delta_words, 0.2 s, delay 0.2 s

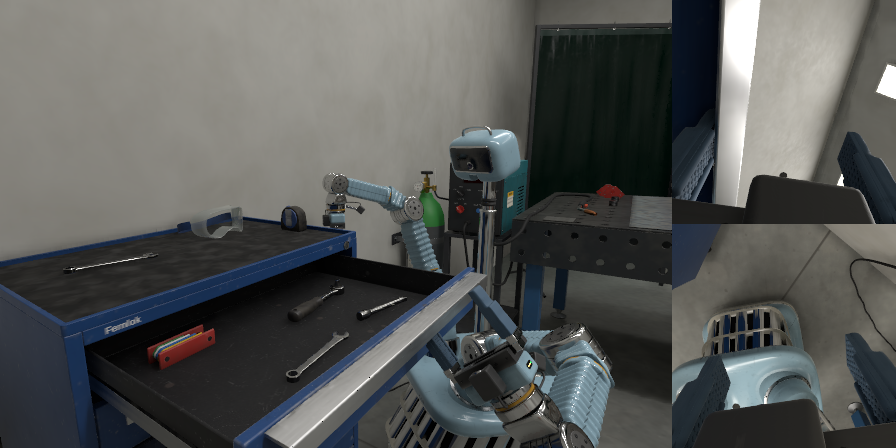R -4 351 1381, 0 100 0, -15 0 99, 94. L 165 246 556, -55 -73 41, 59 -68 -43, 94. Camera 1190, 0 19 98, 100 2 0

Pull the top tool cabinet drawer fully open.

R right 0 tipaway 0 L right 10 up 1 near 7 tipaway 0
